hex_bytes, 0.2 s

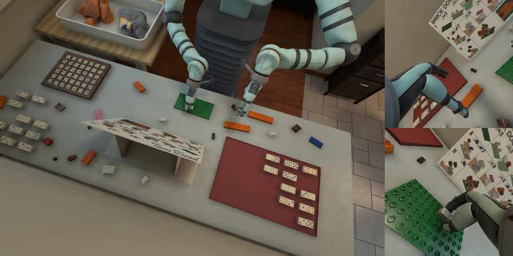R 43 832 471, -1 100 0, -35 0 -94, 27, tips 13 21 104, 18 58 105, 4 64 107. L 256 678 401, 0 100 0, 35 0 94, 81, tips 13 10 103, 18 -89 104, 3 -90 105. Base. Camera 1597, 6 92 39, 100 -6 0

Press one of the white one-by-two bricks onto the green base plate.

80C80280B7FE7FB80CAEF8008008008008008007FA7EF7F9800800800800800800000800800800800800800800800800800800800
